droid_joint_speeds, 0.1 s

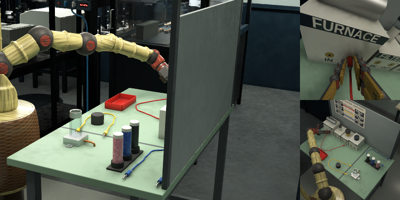R joints -37 62 27 21 -60 66 -107, 878 364 66, 66 -50 -57, -35 -87 35, 21. Torso joints 128. Camera 682 -1843 720, 0 95 -30, 100 1 4

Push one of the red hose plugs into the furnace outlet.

[0.00, -0.02, 0.02, 0.01, 0.00, 0.00, 0.01, 0.79, 0.000]
